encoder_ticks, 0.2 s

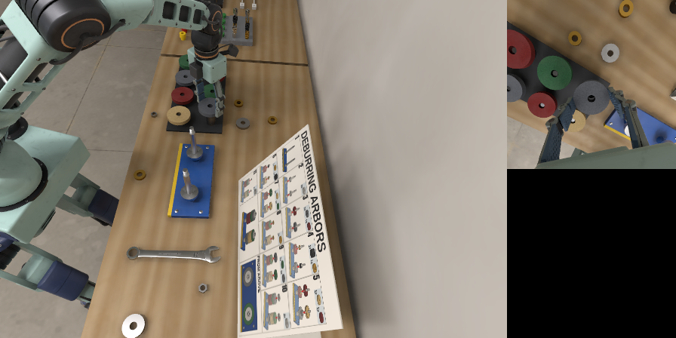R joints -22 44 45 91 -35 60 17, 364 428 96, 1 0 -100, 86 -51 0, 72. Torso joints 330. Base. Camera 600 -221 758, -6 56 -83, 97 23 9
1799,2550,2560,3078,1650,2728,2242,72,330,0,0,2048

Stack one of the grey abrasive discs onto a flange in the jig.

1841,2505,2602,3075,1676,2781,2218,64,330,0,0,2048
